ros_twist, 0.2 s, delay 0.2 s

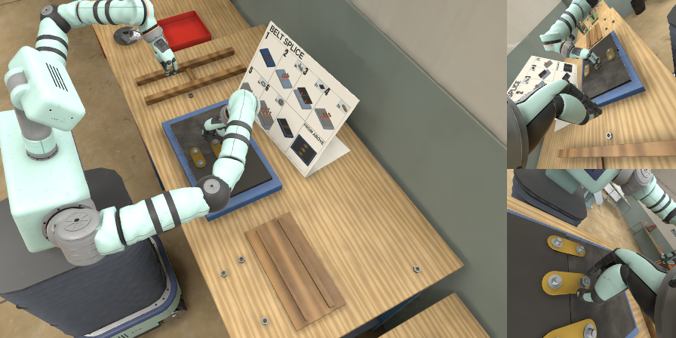R 519 16 911, 0 0 -100, -77 64 0, 19, tips 13 18 104, 13 61 105, 6 37 62. L 471 271 1004, -1 1 -100, -42 91 1, 0, tips 11 -40 102, 18 -37 104, 3 -41 105. Base. Camera 290 -717 1887, 25 50 -83, 90 -44 0

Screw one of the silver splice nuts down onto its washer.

right_twist: {linear: {x: 0.000, y: 0.000, z: 0.000}, angular: {x: 0.00, y: 0.00, z: 0.00}}
right_gripper: {position: 0.012}
right_thumb: {thumb_x: 0.000, thumb_y: 0.000, thumb_z: 0.000}
right_index: {index_x: 0.000, index_y: 0.000, index_z: 0.000}
right_middle: {middle_x: 0.000, middle_y: 0.000, middle_z: 0.000}
left_twist: {linear: {x: 0.000, y: 0.000, z: 0.000}, angular: {x: 0.00, y: 0.00, z: 0.00}}
left_gripper: {position: 0.000}
left_thumb: {thumb_x: 0.000, thumb_y: 0.000, thumb_z: 0.000}
left_index: {index_x: 0.000, index_y: 0.000, index_z: 0.000}
left_middle: {middle_x: 0.000, middle_y: 0.000, middle_z: 0.000}
cmd_vel: {linear: {x: 0.000, y: 0.000}, angular: {z: 0.00}}
